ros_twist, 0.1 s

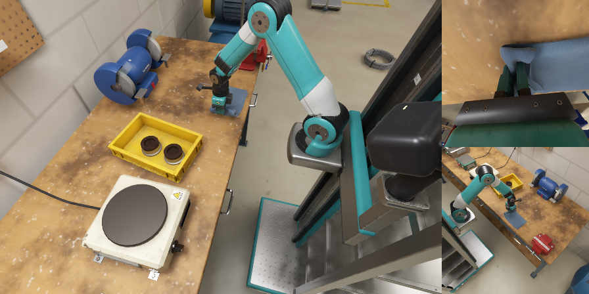R 612 -271 903, 0 -1 -100, 0 -100 1, 10. Camera 416 463 1644, 16 -58 -80, -97 -25 -1

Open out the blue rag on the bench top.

twist: {linear: {x: -0.005, y: 0.016, z: -0.004}, angular: {x: -0.06, y: -0.02, z: 0.01}}
gripper: {position: 0.036}
